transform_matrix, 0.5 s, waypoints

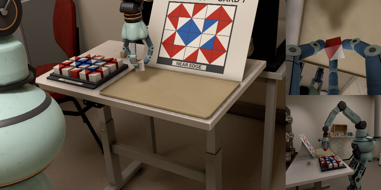R 483 -34 807, 0 -1 -100, -15 -99 1, 35, tips 0 -25 146, 23 13 146, -21 12 146. Base. Camera -538 -780 1312, 72 52 -45, 55 -83 -9
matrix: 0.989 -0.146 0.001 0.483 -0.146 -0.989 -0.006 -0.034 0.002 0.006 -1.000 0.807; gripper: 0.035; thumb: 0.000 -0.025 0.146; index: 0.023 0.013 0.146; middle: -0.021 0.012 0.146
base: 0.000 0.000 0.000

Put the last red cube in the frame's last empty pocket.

matrix: 0.752 0.659 0.003 0.508 0.659 -0.752 0.004 0.080 0.005 -0.001 -1.000 0.816; gripper: 0.020; thumb: 0.000 -0.022 0.145; index: 0.017 0.009 0.144; middle: -0.017 0.009 0.145
